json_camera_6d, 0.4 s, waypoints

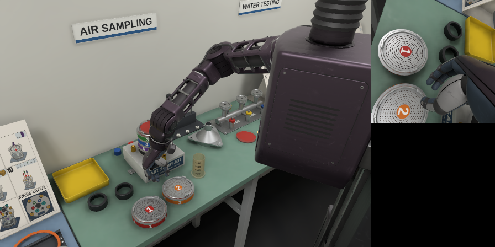R -77 168 893, 40 74 54, -91 41 11, 20, tips 13 23 104, 20 56 105, 5 56 105, -8 34 56, -18 33 50. Base. Camera 1487, 1 -84 -54
{"arm": {"position": [-0.077, 0.168, 0.893], "rotation": [0.138, 0.539, -0.831, -0.907, 0.406, 0.112], "gripper": 0.020, "thumb": [0.013, 0.023, 0.104], "index": [0.020, 0.056, 0.105], "middle": [0.005, 0.056, 0.105], "ring": [-0.008, 0.034, 0.056], "little": [-0.018, 0.033, 0.050]}, "base": [0.000, 0.000, 0.000]}

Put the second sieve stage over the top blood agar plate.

{"arm": {"position": [-0.077, 0.183, 0.903], "rotation": [0.131, 0.537, -0.834, -0.898, 0.421, 0.130], "gripper": 0.022, "thumb": [0.013, 0.022, 0.104], "index": [0.020, 0.057, 0.105], "middle": [0.005, 0.056, 0.105], "ring": [-0.008, 0.034, 0.055], "little": [-0.017, 0.032, 0.050]}, "base": [0.000, 0.000, 0.000]}
